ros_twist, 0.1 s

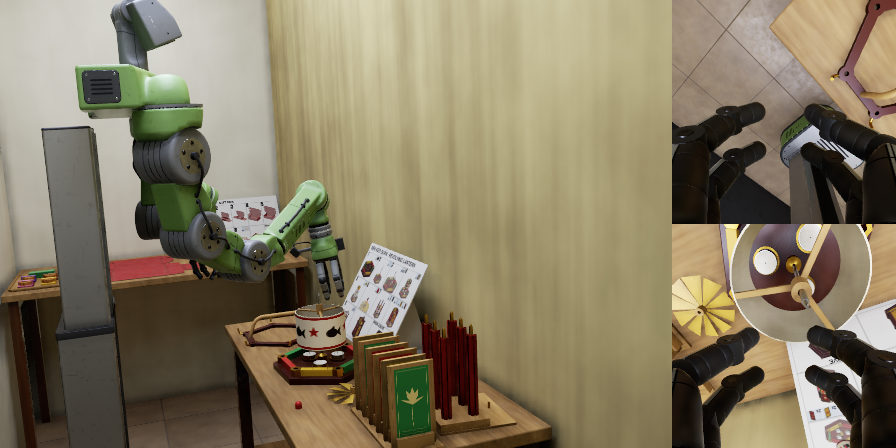R 486 95 219, 15 -6 -99, 34 94 0, 37, tips 19 -27 147, 18 26 147, -18 26 147, -18 -25 147. L 222 592 200, 0 0 -100, 71 -71 0, 30, tips 18 23 147, 18 -23 147, -18 -23 147, -18 23 147. Base. Camera -19 -1558 642, 30 94 -14, 95 -31 -6

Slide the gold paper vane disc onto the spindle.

right_twist: {linear: {x: 0.044, y: -0.136, z: -0.055}, angular: {x: 0.10, y: 0.52, z: 0.98}}
right_gripper: {position: 0.036}
right_thumb: {thumb_x: 0.000, thumb_y: 0.000, thumb_z: 0.000}
right_index: {index_x: 0.000, index_y: 0.000, index_z: 0.000}
right_middle: {middle_x: 0.000, middle_y: 0.000, middle_z: 0.000}
right_ring: {ring_x: 0.000, ring_y: 0.000, ring_z: 0.000}
left_twist: {linear: {x: 0.003, y: -0.002, z: 0.001}, angular: {x: 0.00, y: 0.00, z: 0.00}}
left_gripper: {position: 0.030}
left_thumb: {thumb_x: 0.000, thumb_y: 0.000, thumb_z: 0.000}
left_index: {index_x: 0.000, index_y: 0.000, index_z: 0.000}
left_middle: {middle_x: 0.000, middle_y: 0.000, middle_z: 0.000}
left_ring: {ring_x: 0.000, ring_y: 0.000, ring_z: 0.000}
cmd_vel: {linear: {x: 0.000, y: 0.000}, angular: {z: 0.00}}
